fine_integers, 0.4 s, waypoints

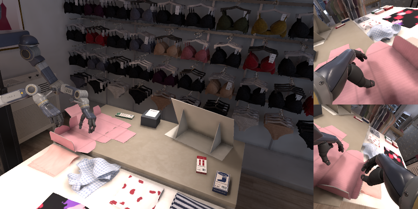R 584 -17 132, 8 14 -99, 100 -5 7, 8, tips 15 35 124, 24 58 125, 6 58 126, -10 40 66, -21 39 59. L 649 126 45, 2 -38 -93, -100 6 -4, 78, tips 15 0 124, 24 -93 126, 6 -93 125, -10 -40 66, -21 -39 59. Base. Camera 1592 -785 820, -40 82 -41, 88 46 7
58444,-1749,13206,-22361,-21275,-2328,805,1497,3518,12410,2385,5832,12542,626,5815,12552,-957,4011,6625,-2122,3889,5937,64871,12616,4477,19577,-20872,4292,7773,1519,-30,12440,2385,-9304,12571,615,-9302,12517,-1004,-4004,6578,-2098,-3903,5948,0,0,0

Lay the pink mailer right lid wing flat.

58538,-1794,13301,-22359,-21270,-2325,791,1509,3514,12408,2386,5827,12542,625,5820,12550,-959,4015,6640,-2071,3882,5841,65029,12757,1637,19640,-21046,4256,7797,1498,-97,12438,2378,-9226,12565,607,-9234,12517,-1003,-3998,6481,-2066,-3907,5959,34,-5,0
